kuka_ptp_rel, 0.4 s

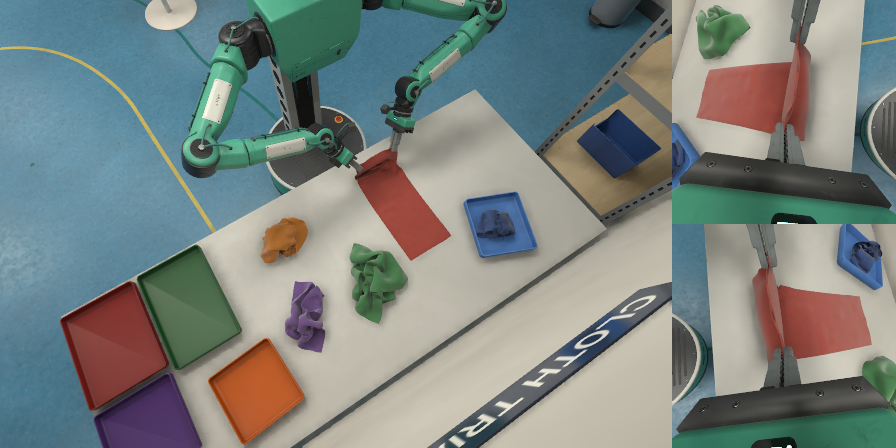R joints 91 45 -113 128 43 -44 7, 507 -73 869, 43 47 -77, 88 0 48, 3. L joints 83 48 -104 129 45 -48 0, 507 81 869, 43 -46 -77, -87 0 -48, 3. Torso joints 592. Base. Camera 1024 -467 2015, -31 17 -94, 53 85 -1

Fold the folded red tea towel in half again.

R: PTP_REL {A1 10.90, A2 -2.36, A3 -2.60, A4 -6.97, A5 33.18, A6 3.92, A7 -16.64}
R: GRIP(0.0)
L: PTP_REL {A1 8.58, A2 -1.90, A3 0.69, A4 -6.95, A5 29.15, A6 -0.34, A7 -13.01}
L: GRIP(0.0)
SET_torso({t1 -3.8})
